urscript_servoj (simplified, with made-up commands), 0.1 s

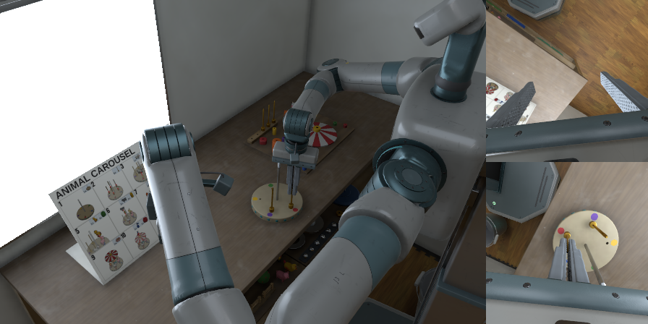R joints 65 30 -88 130 -113 96 -4, 405 -86 859, 0 0 -100, 98 22 0, 4. L joints 106 86 -79 125 107 -111 75, 384 481 1154, 0 0 -100, -55 83 0, 128. Torso joints 746. Base. Camera 19 877 1818, 39 -67 -63, -86 -50 -1
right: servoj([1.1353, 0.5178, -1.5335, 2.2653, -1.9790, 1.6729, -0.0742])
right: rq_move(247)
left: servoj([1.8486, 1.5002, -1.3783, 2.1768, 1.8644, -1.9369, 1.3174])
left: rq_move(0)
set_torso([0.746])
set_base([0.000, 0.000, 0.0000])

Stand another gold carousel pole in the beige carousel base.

right: servoj([1.1364, 0.5150, -1.5328, 2.2611, -1.9765, 1.6736, -0.0755])
right: rq_move(219)
set_base([0.000, 0.000, -0.0002])
